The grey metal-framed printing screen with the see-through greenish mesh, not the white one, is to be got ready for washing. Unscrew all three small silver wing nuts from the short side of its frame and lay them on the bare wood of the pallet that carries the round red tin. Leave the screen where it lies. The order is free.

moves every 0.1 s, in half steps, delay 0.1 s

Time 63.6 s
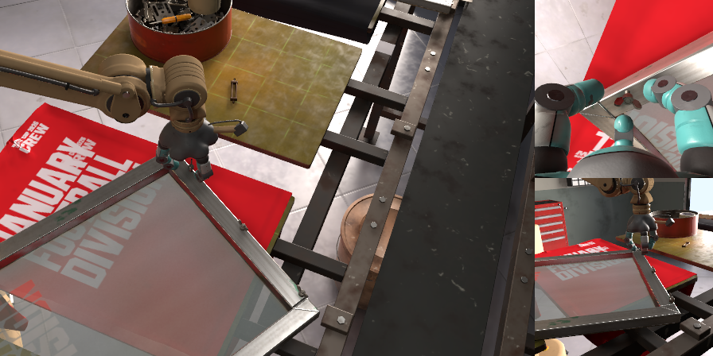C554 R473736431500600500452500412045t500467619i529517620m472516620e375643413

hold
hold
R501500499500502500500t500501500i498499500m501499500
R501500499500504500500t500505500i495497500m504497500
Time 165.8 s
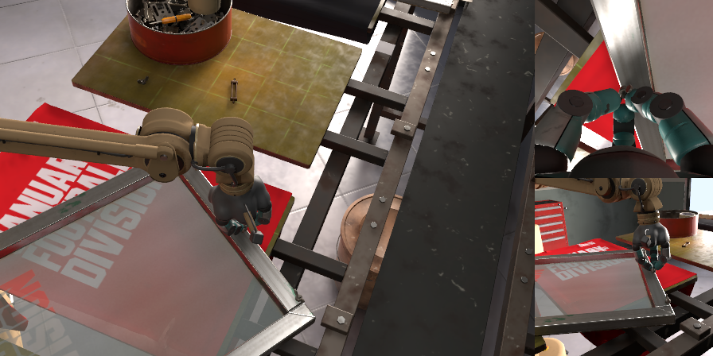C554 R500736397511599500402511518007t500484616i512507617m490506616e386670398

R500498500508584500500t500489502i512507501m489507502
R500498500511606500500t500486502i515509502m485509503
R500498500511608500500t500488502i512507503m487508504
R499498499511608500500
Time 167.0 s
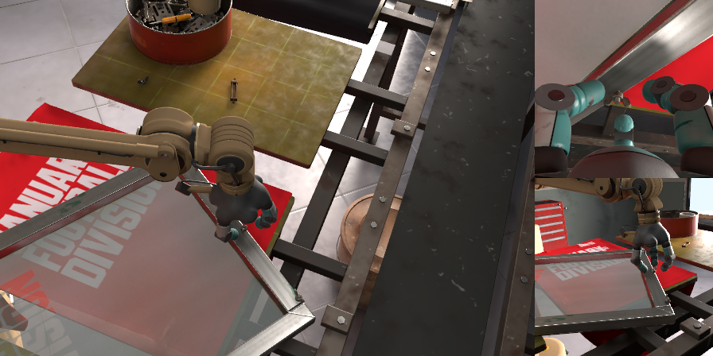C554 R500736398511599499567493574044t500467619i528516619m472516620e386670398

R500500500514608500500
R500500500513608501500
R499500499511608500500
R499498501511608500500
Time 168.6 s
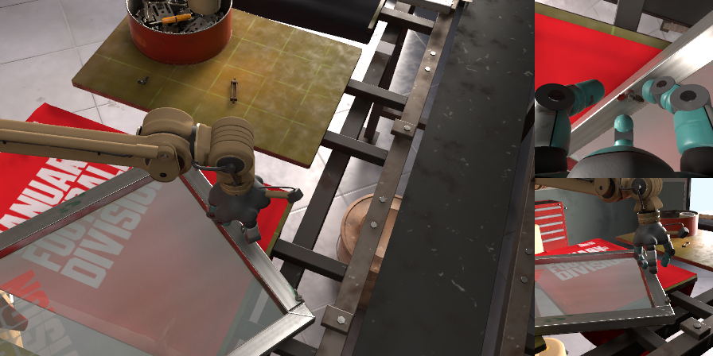C554 R500736397511599500437507423044t500467619i528516620m472516620e386670398

hold
R499500499500500500500t500501500i499499500m502499500
Rt500505500i496497500m505497500
R500500497500502500500t500508500i493496500m508496500
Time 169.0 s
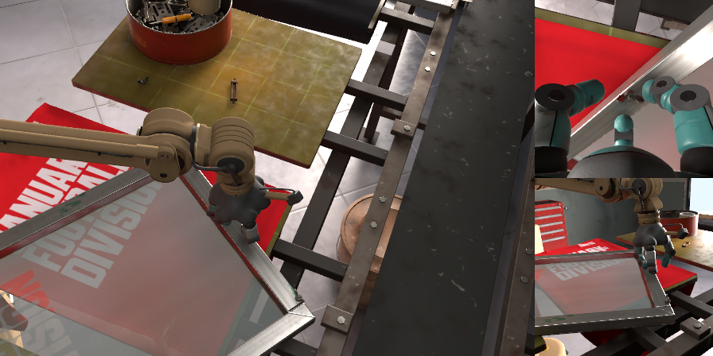C554 R500736397511599500436507423043t500468619i527516620m473516620e386671398

R500500497t500511500i490494501m510494501
Rt500511500i490494503m510494503
R499500499500502500500t500505500i494497501m506497501
R500500497t500503500i494497500m506497500
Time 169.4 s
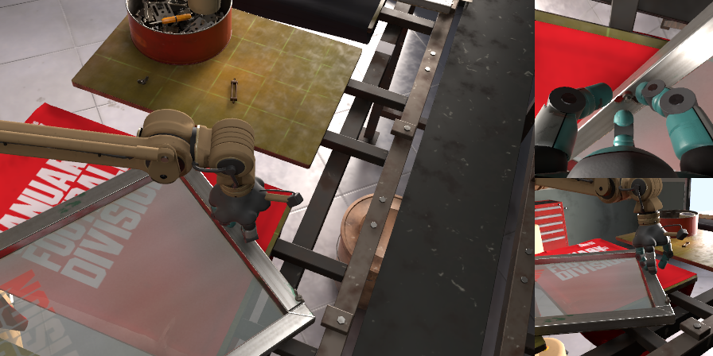C554 R500736397511599500436507424024t500479620i520512623m480511623e386671398

R500502497t500501499i493496495m506497495
R499502499500502500500t500504497i491495493m508495494
R499500499500500500500t500502497i495497495m505497495
R497498503500486500500t500503498i497498499m503498499
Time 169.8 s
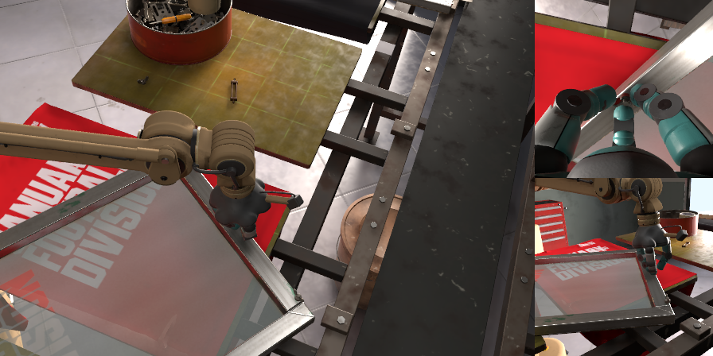C554 R500737396511599500435507425014t500481619i515509621m487508620e386672398

R496498507497466500500i497498501m504497500
R496498507492436500500t500504498i496497500m505497499
R497498503489408500500t500504498i494496498m506496497
R499500501489396500500t500505498i492495496m506495496
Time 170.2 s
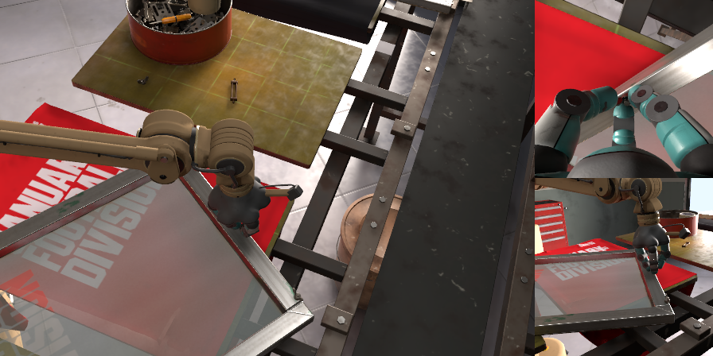C554 R500737397511599499464503407010t500482618i514508622m489506620e386670398

R500502500489394500500t500502499i496497498m503497498
R500502500489392500500t500501500i499498499m502497499
R501502499489392500500i501499500m502497498
R501502499489392500500i502499500m503496497
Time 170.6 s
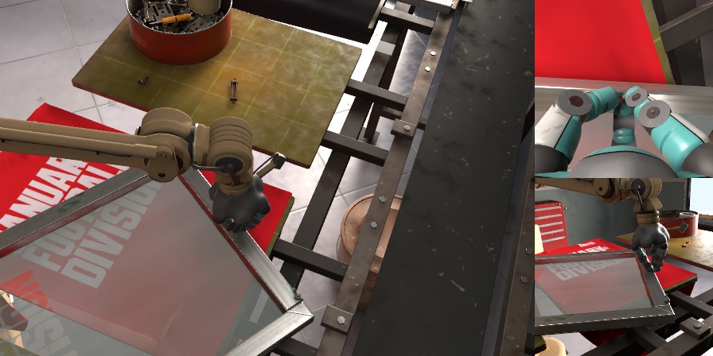C554 R499736398511599499531496405008t500483618i511507621m489507621e386669398

R501502499489394500500i502499500m503496497
R501502501489394500500t500501499i496498497
R501502501489392500500t500498502i504502502m498501502
R501502501489392500500t500498502m497502502
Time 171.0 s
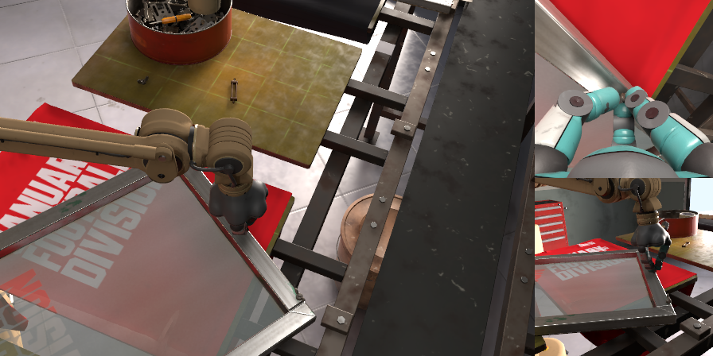C554 R499736397511599500588490454007t500484617i511506621m489506620e385669398

R501502501489392500500i506503503m497502502
R501502501489392500500m497502502
R501502501487392502500m496502501
R501502501487392502500i501500500m495503501
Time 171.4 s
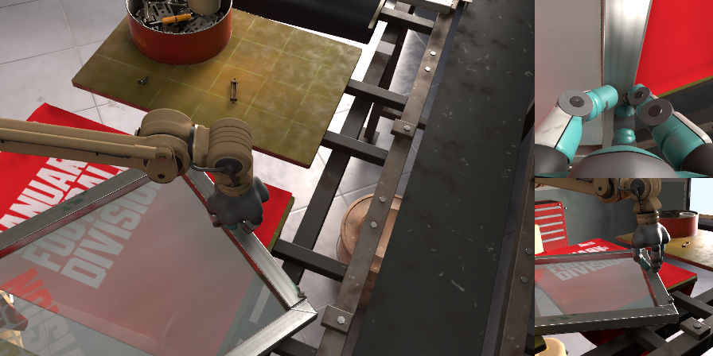C554 R499736397511599500591490540014t500482619i515509623m486508622e386670398

R501502501489394500500i499499499
R499500501489394500500m497502500
R499500501489392500500
R499500501489392500500i498499499m497502500
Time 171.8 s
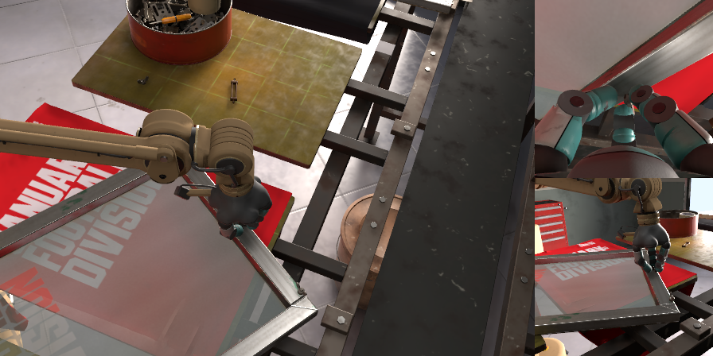C554 R500736397511599500536496593014t500482619i515509622m485508623e386670398

R500500500489394500500i497499499m497502500
R500500500489394500500m497502500
R499500501487392499500m497502500
R497500500487392499500i499500499m498501500
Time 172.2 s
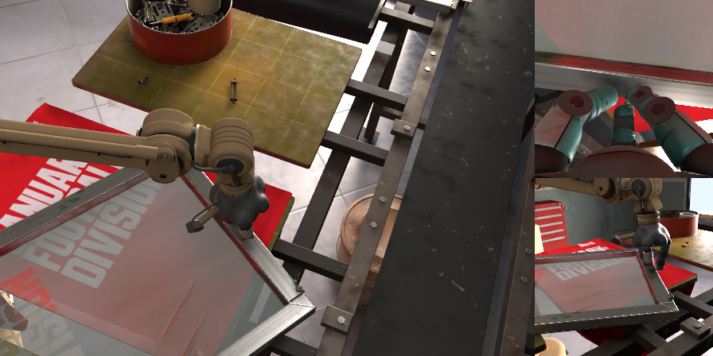C554 R500736398511599500459504591014t500482619i514508622m485509623e386670398

R499500499487394502500i501500499m498501500
R500502497487394502500m498501500
R500502497489400500500m499501500
R497500497493438499500m499501499
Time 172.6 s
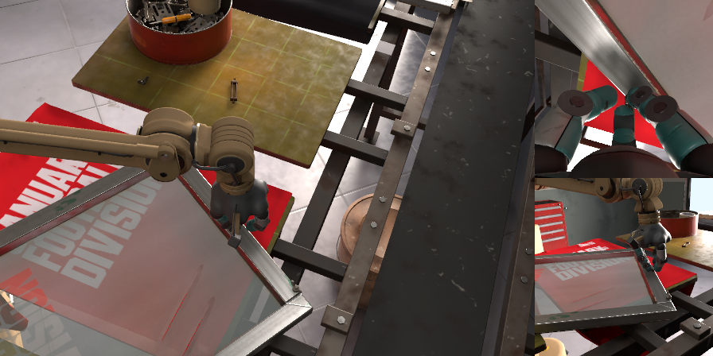C554 R500736398511599500407510536014t500482619i514508621m485509623e386671398

R497500497497476500500i499499499
hold
Ri500500501
Rt500498500i500500501m501500501
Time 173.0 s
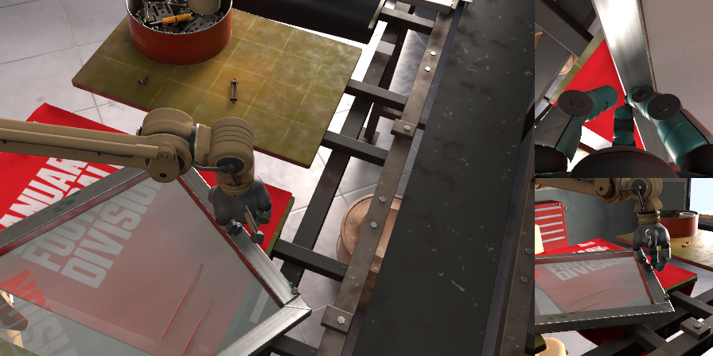C554 R500737398511599500402510517015t500482619i514508621m483510622e386670398

R500498497t500494500i507504500m494504501
R500498497t500491500i510506498m491505500
Rt500489500i514508499m485509499
R499498499t500490500i512507499m484509497
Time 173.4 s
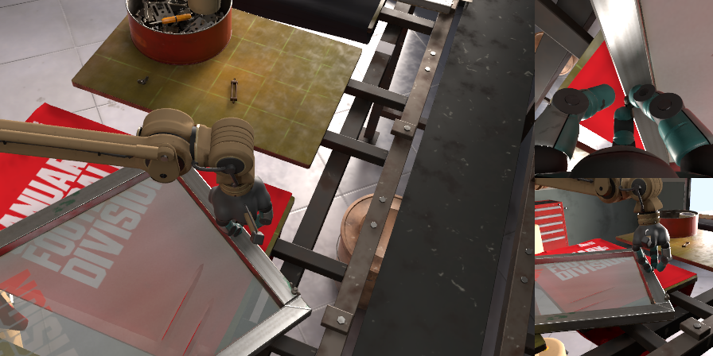C554 R500736397511599500402510517025t500475619i518510620m479512623e386671398

R499496499m491505497
R499496499501508499500m498501497
R500498500504546499500m502499499
R500498500508586500500
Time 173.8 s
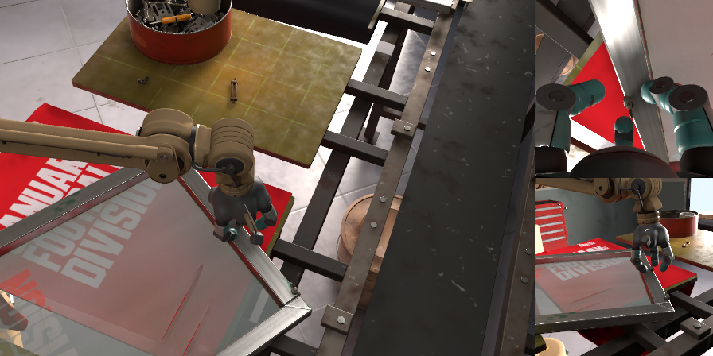C554 R500736397511599500403511523045t500467619i528516620m470518620e386669398

R500498500511604500500
R499500499513608498500
R499500499513610498500
R500498500513608501500
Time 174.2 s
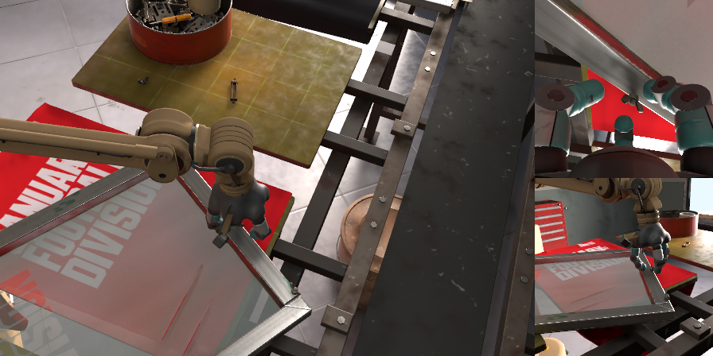C554 R500736397512599500446506584045t500467619i528516620m471517620e385669398

R500498500513608501500
R500500500511610500500
R499500501511610500500
R499498501511608500500
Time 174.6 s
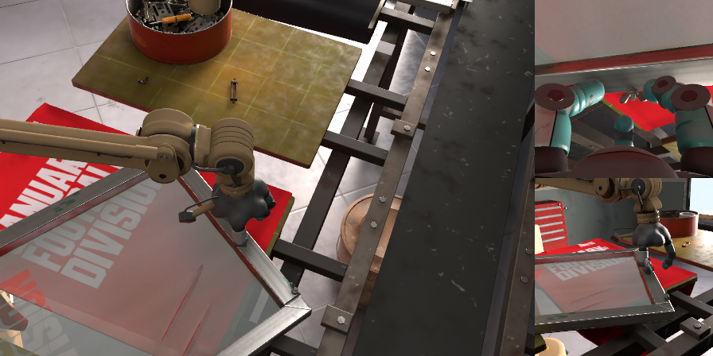C554 R500736397511599499523498597045t500467619i529517620m471517620e386670398

R500500500513608498500
R499500499513608498500
R499498499513608501500
R500498500513610501500
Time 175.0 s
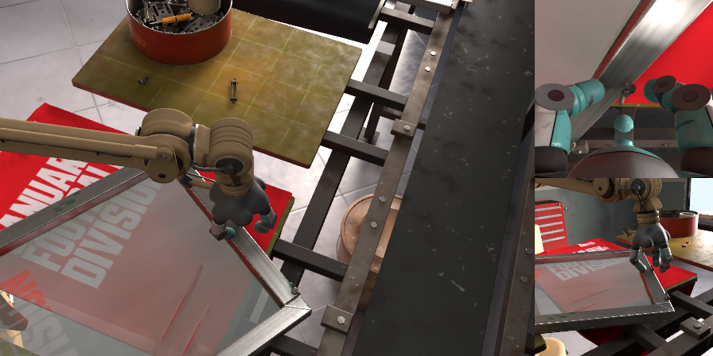C554 R500736397511599500586491551045t500467619i529517620m471517620e386670398

R500500500511610500500
R499500501513608498500
R499498501513608498500
R499498499511610500500
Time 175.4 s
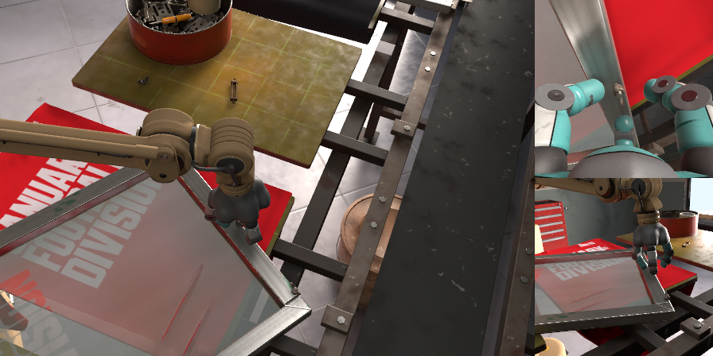C554 R500736397511599500596489473045t500467619i529517620m471517620e386669398

R499498499511610500500
R500500500513608498500
R500500500513608498500
R500498500511608500500
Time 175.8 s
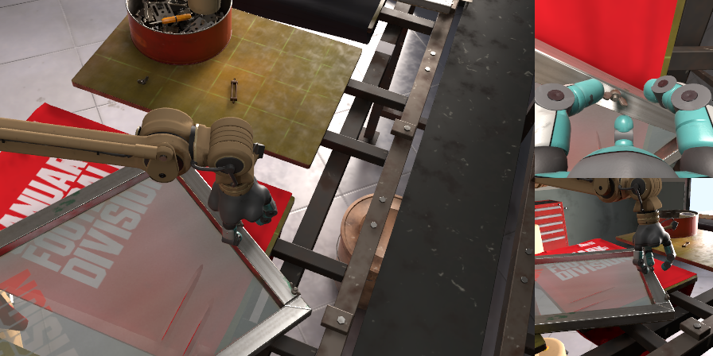C554 R500736397511599500547495412045t500467619i529517620m471517620e386669398

R500498500511608500500
R500498500513608498500
R499500499513608498500
R499500499511602500500
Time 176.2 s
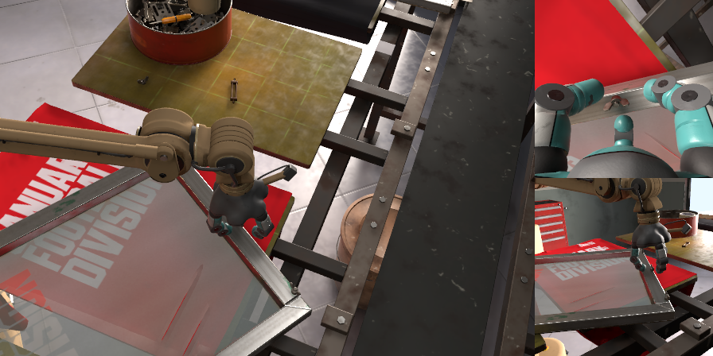C554 R500736397511599500470503405045t500467619i529517620m471517620e386669398

R500498500507566501500
hold
hold
R497500500
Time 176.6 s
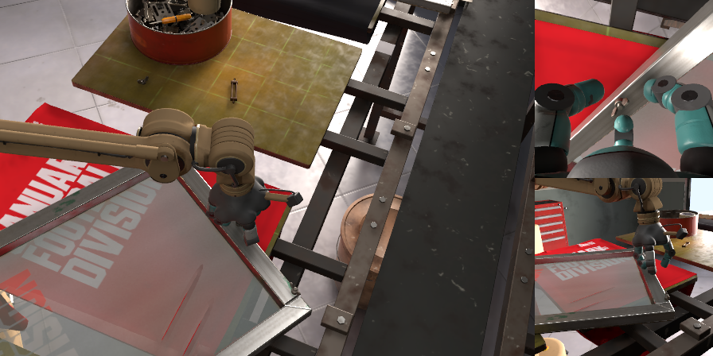C554 R500736397511599500435507424045t500467619i529517620m471517620e386671398

hold
hold
R499500501501504499500t500502500i498499500m502499500
R497500503501508499500t500505500i495497500m505497500
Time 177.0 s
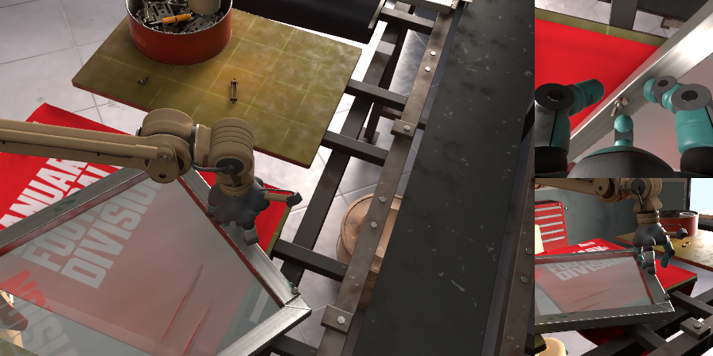C554 R500736397511599500436507424045t500467619i529517620m471516620e386669398

R496500501500510500500t500508500i492496500m508495500
R497500503500510500500t500510500i490494500m510494500
R497500503501512499500t500511500i489494503m510494503
R496500501503510500500t500505500i494497500m506496501
